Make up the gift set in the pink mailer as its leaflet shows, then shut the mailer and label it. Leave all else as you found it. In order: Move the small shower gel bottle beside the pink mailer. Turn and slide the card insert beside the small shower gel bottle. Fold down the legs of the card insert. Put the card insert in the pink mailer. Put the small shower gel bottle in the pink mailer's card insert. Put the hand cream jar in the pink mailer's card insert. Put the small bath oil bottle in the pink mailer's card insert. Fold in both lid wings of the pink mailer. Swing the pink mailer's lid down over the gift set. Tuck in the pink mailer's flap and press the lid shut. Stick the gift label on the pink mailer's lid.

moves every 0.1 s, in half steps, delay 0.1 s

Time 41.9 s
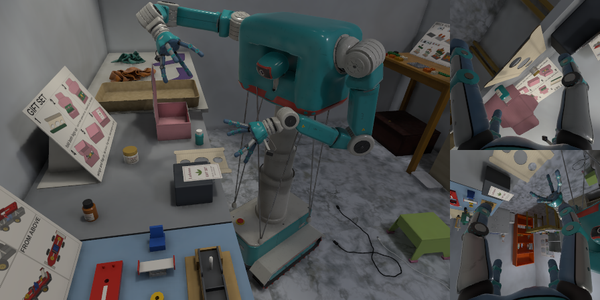C532 R473564489561551440577444531126t500427623i572500623m500572623r428500623e440540594 L511630478411542485517500401126t500572623i596500608m500428623r404500609e628629488

R522470463448512489500e502502514
R504476466453522494500e502504514
R486488469460532498500e502504514
R469502475470540504500e502506514
R458516480481546507500e502504510
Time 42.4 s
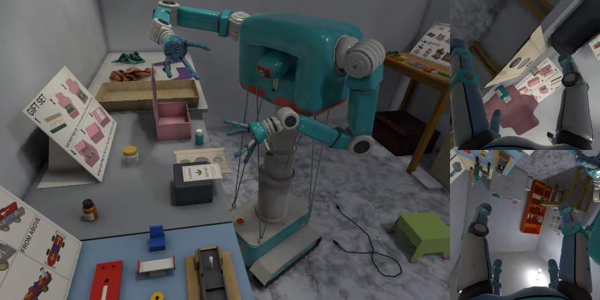C532 R474559480550520416580452536126t500427623i572500623m500572623r428500623e441540598 L511630478411542485517500401126t500572623i596500608m500428623r404500609e628629488

R450526484494548508500
R448532484505550505500e499504496
R450534484514550498500e497512486
R459544486523548492500e495516474
R469548491528544487500e494516469
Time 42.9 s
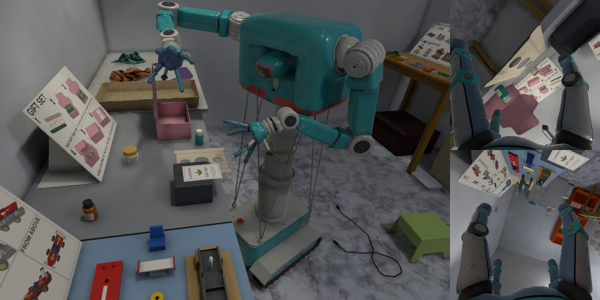C532 R459569474504525403588454492126t500427623i572500623m500572623r428500623e440543596 L511630478411542485517500401126t500572623i596500608m500428623r404500609e629628488

R481554499535540485500e495516466
R494560510542534485500e497516464
R510564522546526486500e499512463
R521566534550520487500e499512465 L500496502
R530564544552514487500e501512465
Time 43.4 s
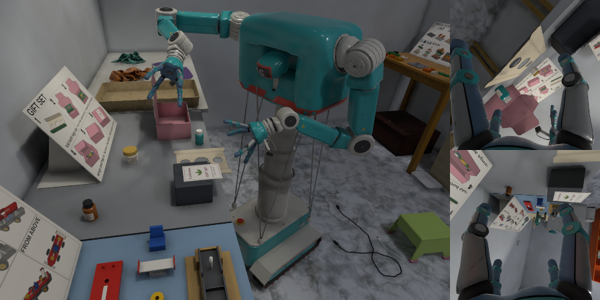C532 R457587478484561422575456450126t500427623i572500623m500572623r428500623e439547587 L511630478411542485517500401126t500572623i596500608m500428623r404500609e629628488

R538560550555508488500e499512471
R544550557555502490500e499512473
R548540560553496490500e500512475
R546530560549492489500e503510472
R544522559545490490500e502510477
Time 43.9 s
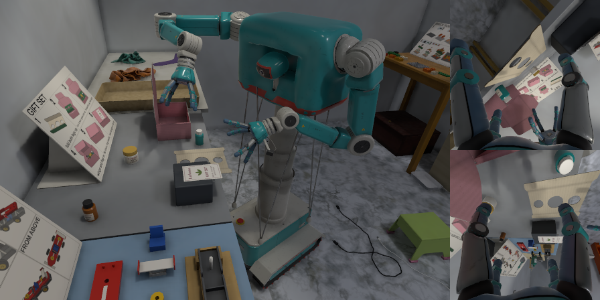C532 R468601494490591460572479434126t500427623i572500623m500572623r428500623e440550580 L511630478411542485517500401126t500572623i596500608m500428623r404500609e628629488

R541514556541488491500e501510481
R536508553537486492500e503508481
R531504548533486493500e502510485
R527500541528488495500e502506485
R521498532522490496500e500504492
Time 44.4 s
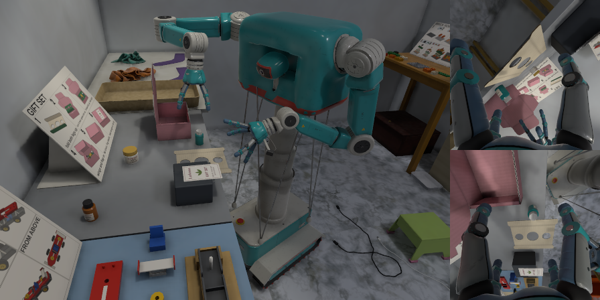C532 R477604508498599489578495438126t500427623i572500623m500572623r428500623e440552575 L511630478411542485517500401126t500572623i596500608m500428623r404500609e629628488

R517496525515492496500e500502494
R510494516510494498500e501504496
R504496509506498499500e501502496
hold
hold
